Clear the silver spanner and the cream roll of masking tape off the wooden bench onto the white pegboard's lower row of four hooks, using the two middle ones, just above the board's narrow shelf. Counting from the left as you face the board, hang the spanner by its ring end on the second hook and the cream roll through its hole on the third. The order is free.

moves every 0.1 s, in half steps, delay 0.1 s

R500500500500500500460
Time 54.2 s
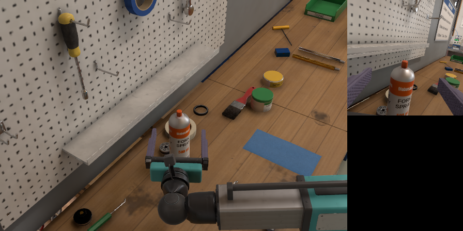C541 R501693457505507600600500495128e522685386

R504492504497500506460
R511478509494498518460
R522460518489496533500
R534444525482496545460
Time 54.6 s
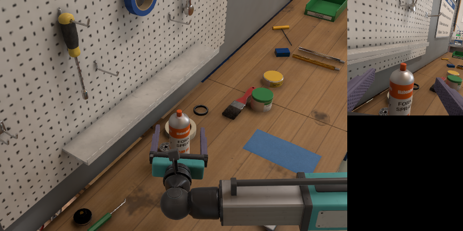C541 R503690458504510599600508495105e524682387

R543434534477498554460
R552434541474500562471
R560442550472504564500
R567456556470506562500
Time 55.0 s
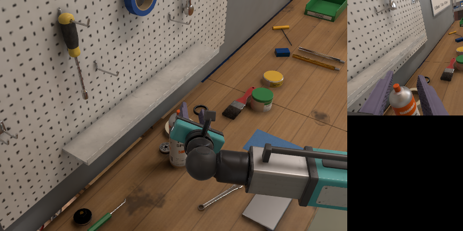C541 R513676466495527596588547491046e538662394

R568480565470510562500
R568506571468512559500
R558534572467514557500
R548556571465516557500
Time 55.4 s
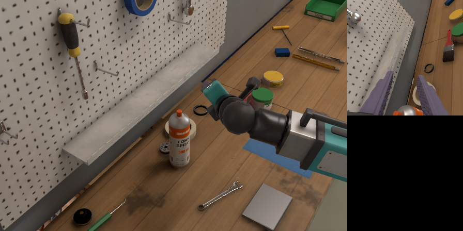C541 R527674480485545588558576471046e558648409

R534572565463520555500
R522582562461522553500
R508586561459524550500
R498590560457526548500
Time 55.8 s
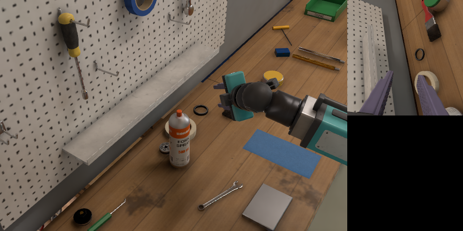C541 R533690494476560576519580443046e571651426

R487590557458530546500
R479590554456532544500
R469586553454532542500
R461582553452532540500
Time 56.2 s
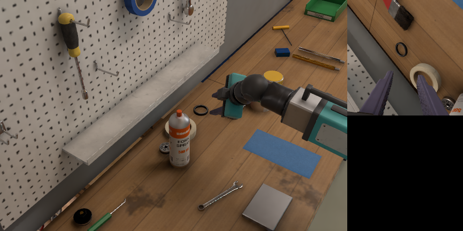C541 R530709506469573561480557421046e572659446

R451578552453534536500
R443572551453536532500
R443562547455534528500
R448548537462530523500
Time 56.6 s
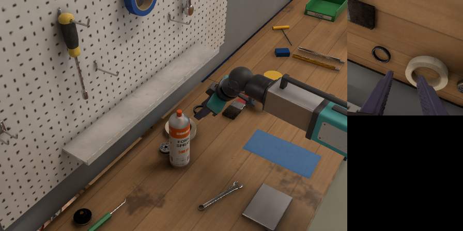C541 R519725517462582542448519417046e565667468

R459532528473520514500
R470520517485510507500
R483512510
hold
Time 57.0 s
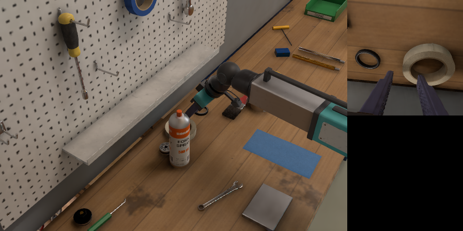C541 R511732522460585533436500423046e558671481

R500500502500500500500
hold
hold
R496514502
